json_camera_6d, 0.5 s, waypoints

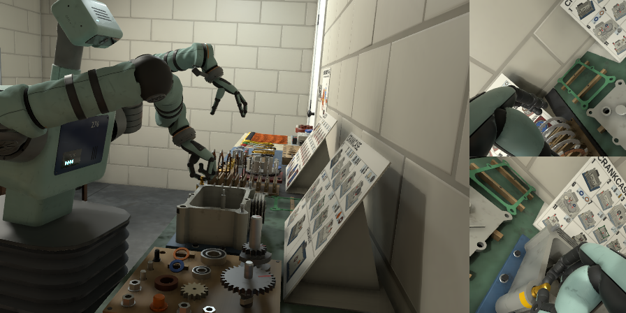R -87 68 1134, -6 98 18, 93 11 -34, 1, tips 15 28 90, 16 45 92, 6 37 53. L -22 -139 1349, -6 98 18, -99 -8 11, 81, tips 13 10 103, 18 -89 104, 3 -90 105. Camera 1241, 6 -98 -18
{"right": {"position": [-0.087, 0.068, 1.134], "rotation": [0.357, -0.146, 0.923, 0.932, 0.114, -0.343], "gripper": 0.001, "thumb": [0.015, 0.028, 0.090], "index": [0.016, 0.045, 0.092], "middle": [0.006, 0.037, 0.053]}, "left": {"position": [-0.022, -0.139, 1.349], "rotation": [-0.122, 0.171, -0.978, -0.991, -0.081, 0.110], "gripper": 0.081, "thumb": [0.013, 0.010, 0.103], "index": [0.018, -0.089, 0.104], "middle": [0.003, -0.090, 0.105]}}

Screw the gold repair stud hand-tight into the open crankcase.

{"right": {"position": [-0.088, 0.067, 1.137], "rotation": [-0.050, -0.181, 0.982, 0.997, 0.052, 0.061], "gripper": 0.002, "thumb": [0.015, 0.027, 0.090], "index": [0.016, 0.046, 0.092], "middle": [0.006, 0.038, 0.053]}, "left": {"position": [-0.023, -0.140, 1.350], "rotation": [-0.122, 0.172, -0.978, -0.991, -0.080, 0.110], "gripper": 0.081, "thumb": [0.013, 0.010, 0.103], "index": [0.018, -0.089, 0.104], "middle": [0.003, -0.090, 0.105]}}
